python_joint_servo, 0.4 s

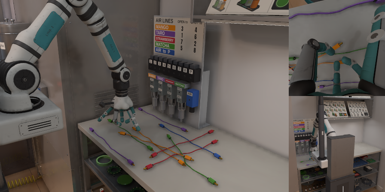R joints -10 34 118 0 28 -16, 505 77 57, -1 0 -100, 90 44 -1, 27, tips 0 -22 132, 111 -36 130, 12 18 132, -13 18 132, -111 -36 131. Torso joints 764. Base. Camera -84 -932 594, 55 77 -32, 81 -58 0
arm.servo_j([-0.171, 0.598, 2.065, -0.002, 0.484, -0.280])
arm.gripper.move(0.027)
arm.move_thumb(0.000, -0.022, 0.132)
arm.move_index(0.111, -0.036, 0.130)
arm.move_middle(0.012, 0.018, 0.132)
arm.move_ring(-0.013, 0.018, 0.132)
arm.move_little(-0.111, -0.036, 0.131)
torso.move(0.764)
base.move(0.000, 0.000, 0.000)

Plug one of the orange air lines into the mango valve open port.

arm.servo_j([-0.207, 0.690, 2.060, 0.003, 0.394, -0.253])
arm.gripper.move(0.028)
arm.move_index(0.114, -0.037, 0.129)
arm.move_middle(0.013, 0.018, 0.132)
arm.move_ring(-0.013, 0.017, 0.132)
arm.move_little(-0.113, -0.037, 0.129)
